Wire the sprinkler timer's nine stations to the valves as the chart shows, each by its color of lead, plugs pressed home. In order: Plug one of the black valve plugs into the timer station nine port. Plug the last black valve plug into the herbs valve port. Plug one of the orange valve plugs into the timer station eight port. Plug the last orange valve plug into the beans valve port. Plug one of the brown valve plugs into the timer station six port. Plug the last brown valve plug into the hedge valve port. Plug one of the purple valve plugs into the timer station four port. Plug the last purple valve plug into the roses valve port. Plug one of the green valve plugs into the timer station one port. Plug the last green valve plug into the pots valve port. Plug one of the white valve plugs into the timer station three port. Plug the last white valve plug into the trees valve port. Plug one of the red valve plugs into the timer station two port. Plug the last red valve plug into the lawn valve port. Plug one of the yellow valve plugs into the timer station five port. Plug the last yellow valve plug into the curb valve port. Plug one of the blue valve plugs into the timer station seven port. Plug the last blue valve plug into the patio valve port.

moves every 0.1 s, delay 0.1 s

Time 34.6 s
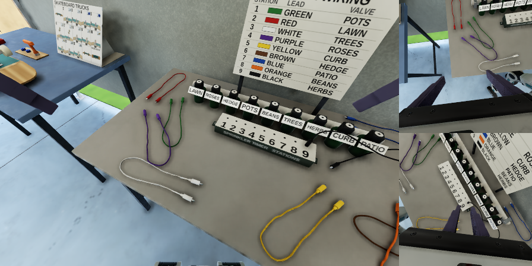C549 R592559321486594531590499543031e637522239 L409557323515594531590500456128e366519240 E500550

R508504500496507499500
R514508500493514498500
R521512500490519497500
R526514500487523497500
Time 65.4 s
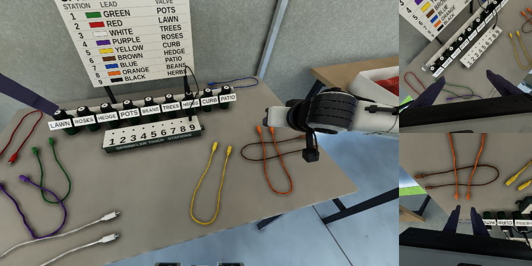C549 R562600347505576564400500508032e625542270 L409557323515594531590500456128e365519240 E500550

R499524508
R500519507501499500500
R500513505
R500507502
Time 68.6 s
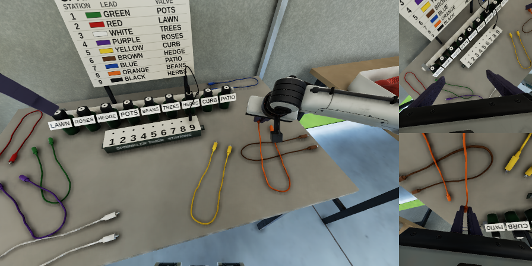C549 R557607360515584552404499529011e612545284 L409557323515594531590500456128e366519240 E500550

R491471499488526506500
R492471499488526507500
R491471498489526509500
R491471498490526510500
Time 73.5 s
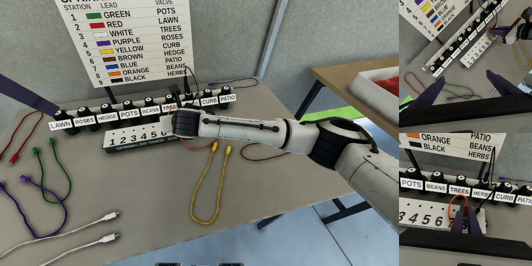C549 R483611362484567572597499523012e567565299 L409558323515594531590500456128e365519240 E500550

R499504499
R499501499e500495502
R499499498
hold
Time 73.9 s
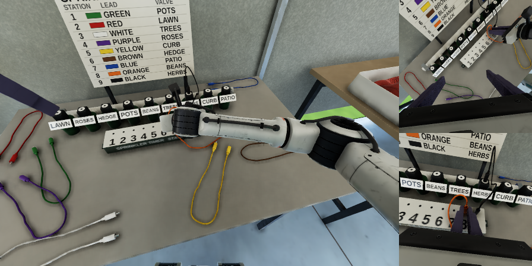C549 R483610362484568572597499523011e568563299 L409558323515594531590500456128e365519240 E500550

hold
R499502499
R499505499
R499509498
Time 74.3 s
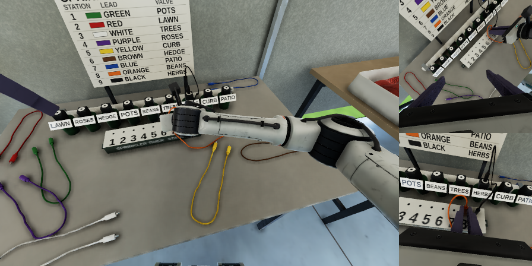C549 R483610362484568571597499523011e568563299 L409558323515594531590500456128e365519240 E500550

R499511498
R500512498
hold
R499509498
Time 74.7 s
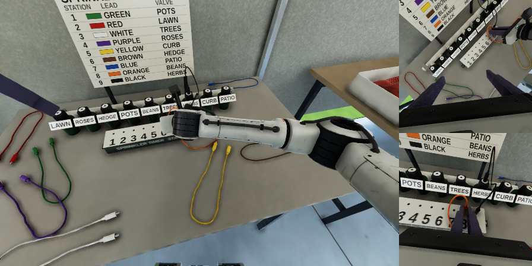C549 R483611362484567573597499523011e568564299 L409558323515594531590500456128e365519240 E500550

R499506499
R499504499
R499501499
hold
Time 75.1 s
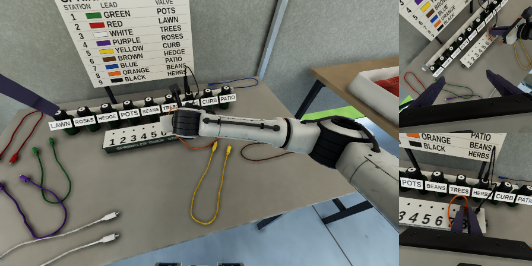C549 R483611362484568572597499523011e568564299 L409558323515594531590500456128e365519240 E500550

hold
hold
R499501499499500500514
R499501499499500500512
hold
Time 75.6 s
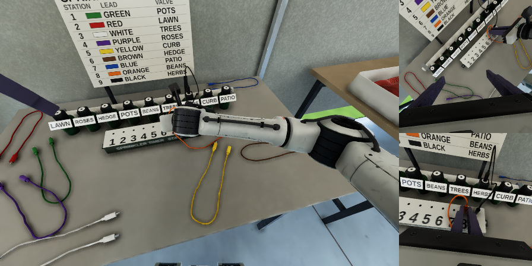C549 R483611362484568571597499523011e568564299 L409558323515594531590500456128e365519240 E500550

hold
R501498500
R501495497
R502490493
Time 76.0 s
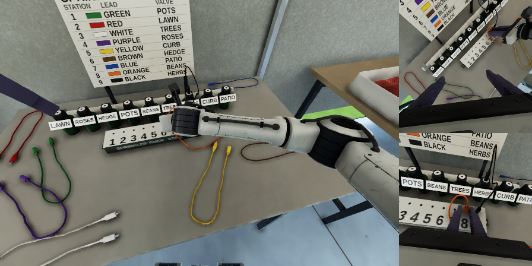C549 R483611361484569571597499523023e568564299 L409558323515594531590500456128e365519240 E500550

R504484489499499500500
R505475484498499500500e508487504
R504465480497499499500e506481506
R508459478496498499505e508479505
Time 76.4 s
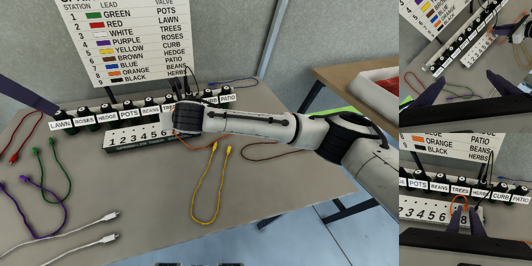C549 R484605357483570570597499524023e570560299 L409558323515594531590500456128e365519240 E500550

R515457478495498498500e513478504
R526461480494498498506e522480501
R537469481494497498500e533484496
R547477484494497498503e541486491
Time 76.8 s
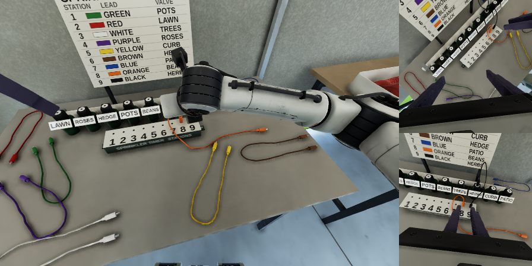C549 R491585347482575564596499527029e577552301 L409558323515594531590500456128e366519240 E500550

R555484486493498498500e548490485
R559488486493498498500e550491479
R560489486494497498500
R560488486494497497500
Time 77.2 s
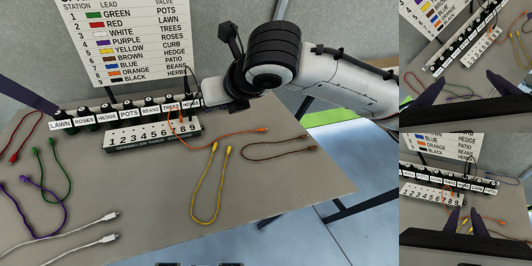C549 R514577340482580556595500531032e597547294 L409558323515594531590500456128e365519240 E500550

R560488486493498497500
R560487486493498497500
R561487486494498497500
R560486486494497497500
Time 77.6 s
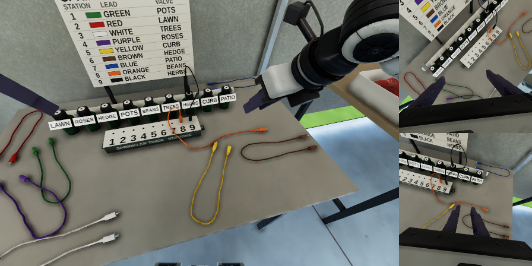C549 R540571333482586548594499535032e618543279 L409557323516594531590500456128e366519240 E500550

R560486487494497498500
R560486488494498498500e525487457
R560486487494498497500
R556486487494498497500
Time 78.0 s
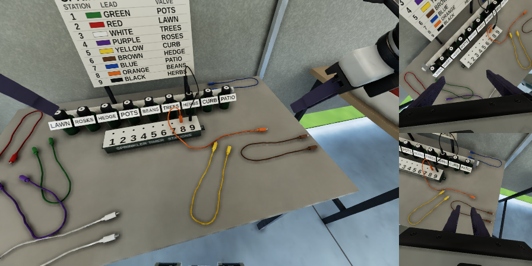C549 R566565327483590540592500540032e631539260 L409558323515594531590500456128e365519240 E500550

R550488488495498497500
R539491491496498498500
R526495494497499498500
R515498496
